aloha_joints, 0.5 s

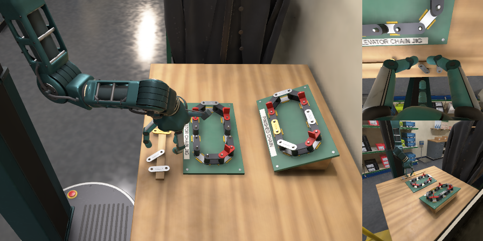R joints 25 3 103 40 -96 107, 407 -78 58, 0 0 -100, -57 -82 0, 54, tips 0 -20 152, 17 10 152, -58 33 153. Torso joints 805. Base. Camera 398 -681 752, 4 71 -70, 100 -5 1
[0.443, 0.057, 1.791, 0.691, -1.679, 1.867, 0.37, 0.000, -0.020, 0.152, 0.017, 0.010, 0.152, -0.058, 0.033, 0.153, 0.805, 0.000, 0.000, 0.000]

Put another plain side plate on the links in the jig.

[0.543, 0.077, 1.751, 0.715, -1.765, 1.732, 0.37, 0.000, -0.020, 0.152, 0.017, 0.010, 0.153, -0.058, 0.034, 0.153, 0.805, 0.000, 0.000, 0.000]
